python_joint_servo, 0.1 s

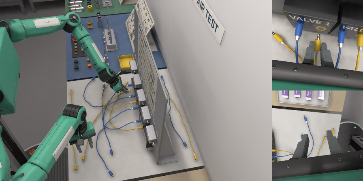R joints 102 71 -105 131 -97 91 -44, 433 -349 334, 5 -16 -99, -97 -25 -1, 40. L joints 76 29 -117 85 34 -46 91, 695 170 67, 57 0 -82, -1 -100 0, 14. Torso joints 831. Base. Camera 540 -935 1355, 13 64 -76, 98 -19 0
right.servo_j([1.776, 1.241, -1.834, 2.295, -1.695, 1.593, -0.776])
right.gripper.move(0.040)
left.servo_j([1.323, 0.508, -2.050, 1.479, 0.596, -0.811, 1.589])
left.gripper.move(0.014)
torso.move(0.831)
base.move(0.000, 0.000, 0.000)

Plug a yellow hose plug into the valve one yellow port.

left.servo_j([1.342, 0.497, -2.062, 1.454, 0.688, -0.781, 1.514])
left.gripper.move(0.000)
